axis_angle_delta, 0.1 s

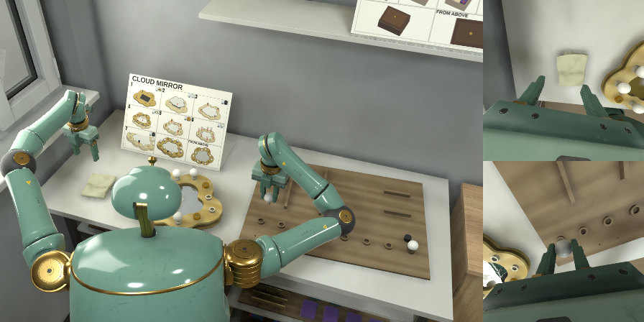R 468 -349 110, -1 -1 -100, -48 -88 1, 30. L 675 269 141, 0 0 -100, -46 -89 0, 70. Base. Camera -585 -162 1163, 76 -7 -65, -7 -100 2

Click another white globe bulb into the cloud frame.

right position: 1.8 4.8 -0.1; rotation: 0.85 -0.52 -0.04 0.5; gripper: 2.4
left position: -0.1 0.0 0.1; rotation: -0.80 -0.60 0.07 0.1
base: 0.0 0.0 0.0
